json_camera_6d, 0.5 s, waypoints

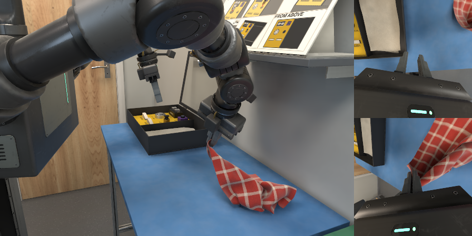R 97 62 710, -12 68 72, 71 57 -41, 2. L -65 -72 908, 24 92 32, 11 30 -95, 26. Base. Camera 434, 1 -95 -30
{"right": {"position": [0.097, 0.062, 0.710], "rotation": [0.693, -0.461, 0.554, 0.710, 0.569, -0.414], "gripper": 0.002}, "left": {"position": [-0.065, -0.072, 0.908], "rotation": [0.963, -0.267, 0.027, 0.110, 0.300, -0.948], "gripper": 0.026}, "base": [0.000, 0.000, 0.000]}

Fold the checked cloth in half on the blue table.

{"right": {"position": [0.050, -0.005, 0.682], "rotation": [0.107, -0.364, 0.925, 0.994, 0.067, -0.089], "gripper": 0.000}, "left": {"position": [-0.064, -0.072, 0.908], "rotation": [0.963, -0.268, 0.027, 0.110, 0.299, -0.948], "gripper": 0.026}, "base": [0.000, 0.000, -0.001]}
